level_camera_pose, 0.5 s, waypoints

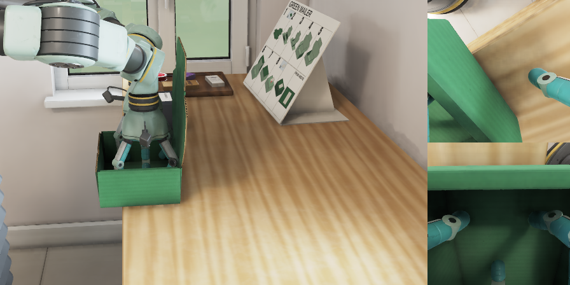R -138 546 1290, 0 100 0, -92 0 40, 74, tips 0 -45 147, 39 23 146, -39 22 147. L -159 549 1458, 0 100 0, -11 0 99, 74, tips 0 45 146, 39 -22 146, -39 -22 147. Base. Camera 1355, 0 34 94, 100 0 0
R465637573500600500408500540074t500500500i500500500m500500500 L460637615500600500489500599074t500500500i500500500m500500500 B500500500

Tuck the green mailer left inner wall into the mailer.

R471636580499600500408499539074m499500500 L466637623500600500488500599074m500499500
